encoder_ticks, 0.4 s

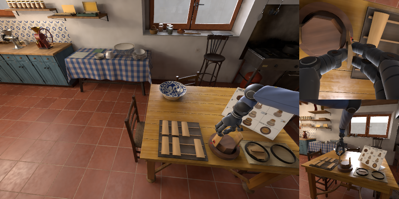R joints 86 44 -105 95 -70 0 28, 773 -277 995, -3 8 -100, -37 92 9, 2, tips 0 -12 176, 15 13 178, -15 13 178. Torso joints 919. Base. Camera 138 22 1743, 70 27 -66, 35 -94 -1
3026,2546,858,3124,1246,2044,2371,2,0,-12,176,15,13,178,-15,13,178,919,0,0,2048

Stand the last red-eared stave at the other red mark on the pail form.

3017,2545,869,3109,1247,2041,2434,0,0,5,168,15,-1,171,-15,-2,171,920,0,0,2048
